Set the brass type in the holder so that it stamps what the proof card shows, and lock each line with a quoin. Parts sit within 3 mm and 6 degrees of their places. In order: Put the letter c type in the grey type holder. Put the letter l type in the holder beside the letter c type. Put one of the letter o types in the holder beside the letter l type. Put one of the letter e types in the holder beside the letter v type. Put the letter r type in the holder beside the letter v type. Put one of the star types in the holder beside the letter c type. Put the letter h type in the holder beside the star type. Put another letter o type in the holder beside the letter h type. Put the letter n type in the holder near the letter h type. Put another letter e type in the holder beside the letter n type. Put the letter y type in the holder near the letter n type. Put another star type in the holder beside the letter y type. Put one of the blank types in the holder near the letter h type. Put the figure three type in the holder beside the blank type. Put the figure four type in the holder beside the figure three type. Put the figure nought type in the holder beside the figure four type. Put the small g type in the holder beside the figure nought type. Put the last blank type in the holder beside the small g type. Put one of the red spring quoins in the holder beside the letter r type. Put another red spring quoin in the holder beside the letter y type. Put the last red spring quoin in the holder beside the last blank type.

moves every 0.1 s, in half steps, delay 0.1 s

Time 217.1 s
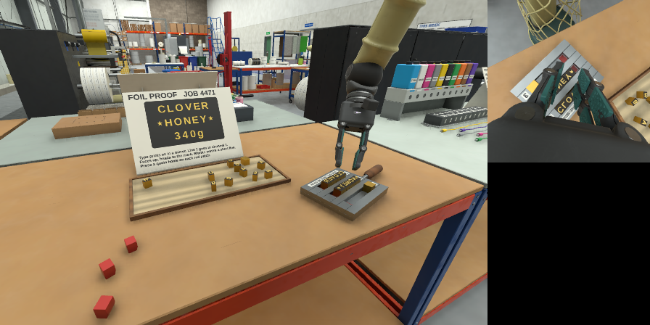C525 R562560384482584449406500533028e593402367

R465496506500468500500
R463496507500466500500
R460494509500464500500
R460494509500466500500
R461496508500466500500
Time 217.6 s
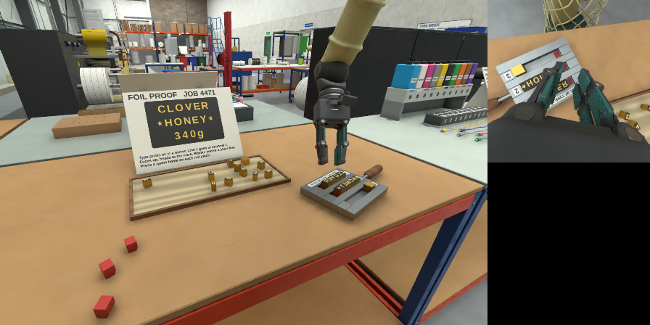C525 R552559386499584446400500501028e578404368

R460496509500464500500
R460498509500464500500
R459500512502464499500
R460500509502464499500
R458498511500464500500
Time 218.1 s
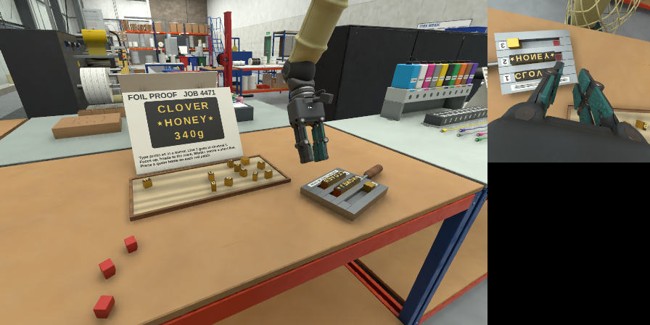C525 R542559389517584448405500470028e566405368

R461500511500464500500
R461502511500466500500
R461502511500466500500
R461504508500466500500
R461502508501466502500
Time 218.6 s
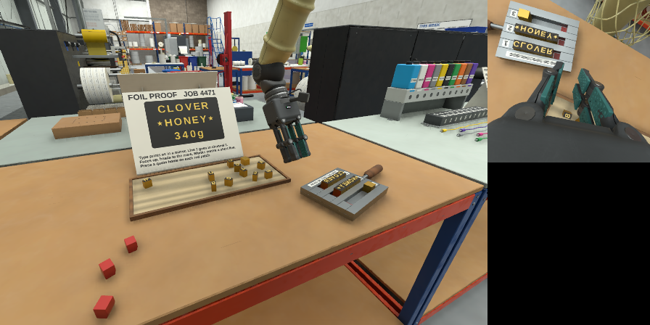C525 R531559392534584458422500438028e550409366

R464502509501466502500e465508493
R465502510500468500500
R467506509502470499500
R467508509502470499500
R467508509500472500500
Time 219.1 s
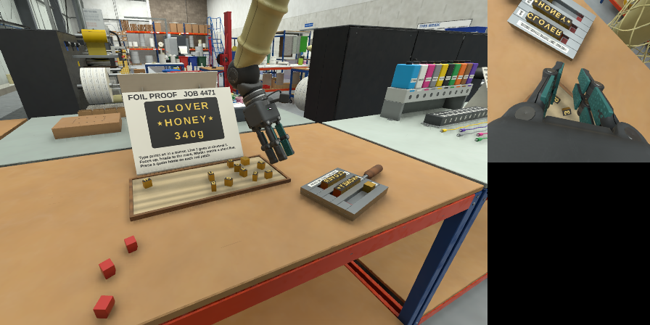C525 R521561395545584470444500417028e539411363

R468508511500472500500
R470508510501474502500
R470506507501476502500
R473506507500478500500
R476506508502480499500
